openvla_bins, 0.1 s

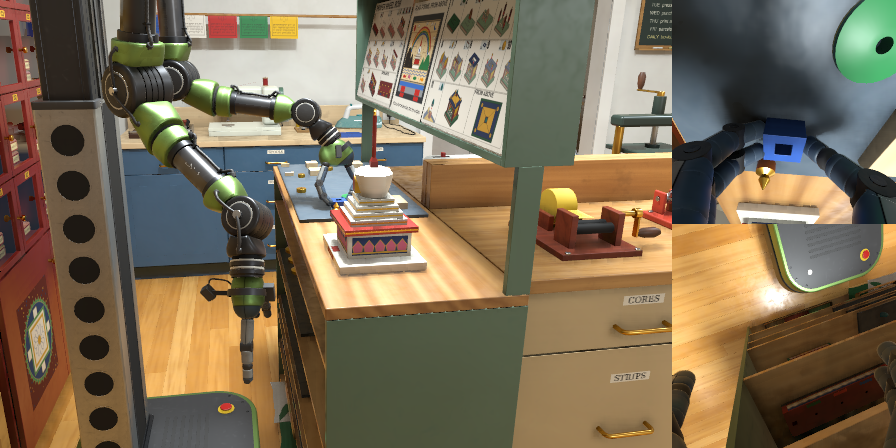R -148 221 1076, 4 87 49, 2 -49 87, 126, tips 0 -88 137, 12 87 138, -12 87 138. L 7 -64 1497, 5 100 -4, 98 -5 17, 32, tips 0 25 145, 12 -24 146, -12 -24 147. Base. Camera 1277, 1 -95 -30

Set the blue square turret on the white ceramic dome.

128 128 128 128 128 128 255 128 128 128 128 128 128 128 128 128 128 128 128 128 128 128 32 128 127 127 128 130 128 128 130 128 128 128 128
